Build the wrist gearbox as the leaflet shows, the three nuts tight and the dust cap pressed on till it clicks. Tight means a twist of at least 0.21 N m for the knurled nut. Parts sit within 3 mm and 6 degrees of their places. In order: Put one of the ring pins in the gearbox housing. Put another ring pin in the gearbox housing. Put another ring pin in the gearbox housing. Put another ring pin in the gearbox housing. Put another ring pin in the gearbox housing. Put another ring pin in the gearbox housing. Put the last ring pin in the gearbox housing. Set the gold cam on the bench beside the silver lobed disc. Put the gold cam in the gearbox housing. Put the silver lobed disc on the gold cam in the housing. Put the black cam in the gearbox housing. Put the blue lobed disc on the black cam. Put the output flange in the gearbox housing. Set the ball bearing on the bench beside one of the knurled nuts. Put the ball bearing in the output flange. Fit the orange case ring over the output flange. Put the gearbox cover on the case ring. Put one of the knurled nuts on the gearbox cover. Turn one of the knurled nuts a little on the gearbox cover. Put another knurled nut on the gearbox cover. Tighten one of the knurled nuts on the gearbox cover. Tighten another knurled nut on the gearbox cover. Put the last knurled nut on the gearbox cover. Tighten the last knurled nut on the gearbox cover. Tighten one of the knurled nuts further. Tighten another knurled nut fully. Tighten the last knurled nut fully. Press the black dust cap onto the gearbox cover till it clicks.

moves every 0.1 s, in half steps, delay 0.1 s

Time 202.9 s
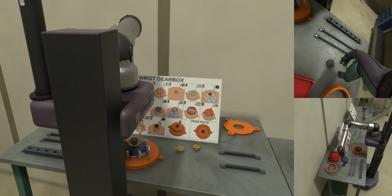C521 R408619523512594532466534412024t515527625i524566625m507566625r490540566l479539560e480520504

R441540603523484492500
R457550576517488495500
R473552547512492497500
R490538522508496499500
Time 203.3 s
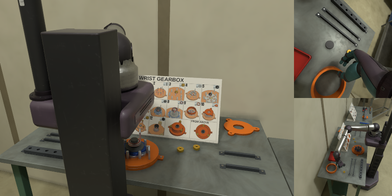C521 R397626541513589543476545414024t515527625i524566625m507566625r490540566l479539560e463528504

hold
hold
R501500497
hold
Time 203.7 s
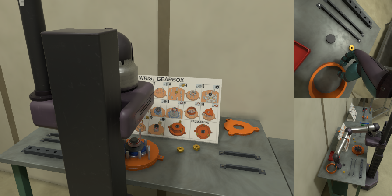C521 R396631544513588547478548415024t515527625i524566625m507566625r490540566l479539560e459532504

hold
R498514496
R498528495501500502500
R498540495
R500540496
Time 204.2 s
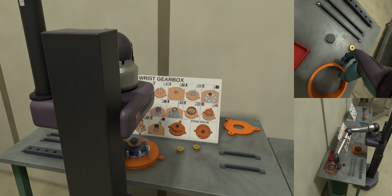C521 R396633544513588547478548415024t515527625i524566625m507566625r490540566l479539560e459534503

R500532496
R501522497
R501512497
hold
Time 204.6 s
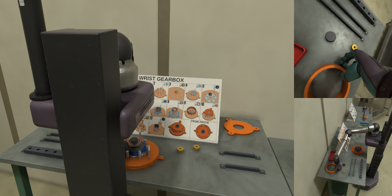C521 R395639544512588547478548415024t515527625i524566625m507566625r490540566l479539560e457538503

hold
Rt500506500i500495500m500496500
hold
R501498497t500506500i500495500m500495500
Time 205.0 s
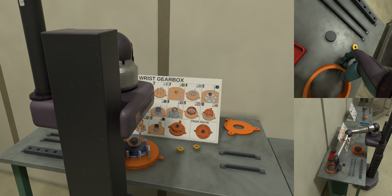C521 R395640544512588547478548415019t515530625i524564626m507564625r490540566l479539560e457538503

Ri500495500m500495500
Rt500500499i500495500m500495500
Ri500494500m500495500
Ri500494500m500495500
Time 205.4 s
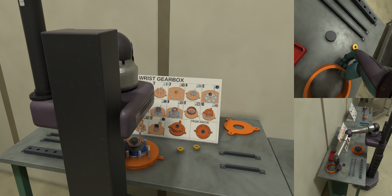C521 R395640544512587547478548415011t515532625i524558626m507558625r490540566l479539560e457538503

Ri500497500m499500500
Rt501509498i499497498m499498498r500500499l500500499
Rt502517495i498495497m499495497r500500497l501500497
Rt502521493i498492496m500492496
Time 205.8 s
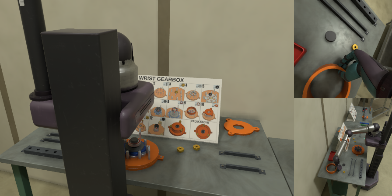C521 R395640544512588547478548415009t515532624i524556626m506557625r490540566l478539559e457538503

Rm500491496r500500497l501500497
Rr500500497l501500498
Rr500500497l500500498
Rr500500497l500500498
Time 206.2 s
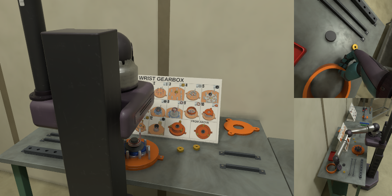C521 R395640544512588547478548415007t515533624i524555625m507557625r490540562l479539556e457538503

hold
Rr500500497l500501498
R501488497
R501472497
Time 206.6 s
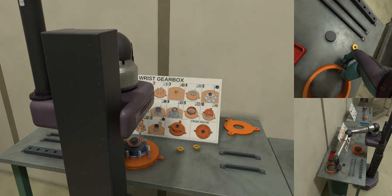C521 R395640544512588546477548415007t515533624i524555625m507557625r490540559l479540554e457538503

R501446497502504499500m499490495r499501498l500501498e511468504
R501420497502510499500e518452505
R502400495502514499500
R503394492504516498500r500502499l500501499
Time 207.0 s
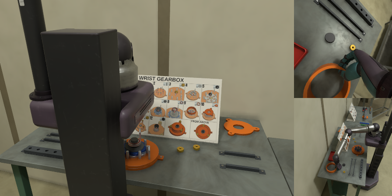C521 R395631544513588546475548416008t515533624i524555625m507557625r490541557l478541551e460531504

R506406489502516499500
R509432481502512499500
R511460480
hold
